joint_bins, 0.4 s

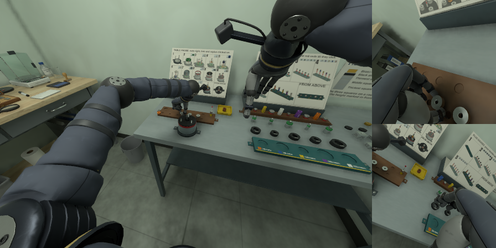R joints 119 18 -80 97 -97 96 -104, 495 7 270, 0 0 -100, 100 5 0, 96, tips 15 -12 123, 21 106 124, 4 106 125, -13 107 122, -28 104 102. L joints 104 29 -119 64 73 -80 99, 698 325 28, 0 0 -100, -47 -88 0, 12, tips 15 -27 124, 15 -64 126, 6 -43 74, -10 -40 66, -21 -39 59. Torso joints 605. Camera 128 36 448, 71 33 -62, 42 -91 0

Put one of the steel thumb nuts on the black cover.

128 128 128 128 128 128 128 255 128 128 128 128 128 128 128 128 128 128 128 128 128 128 128 134 126 132 124 132 116 128 0 129 122 126 129 133 127 128 128 124 128 128 124 129 128 125 128
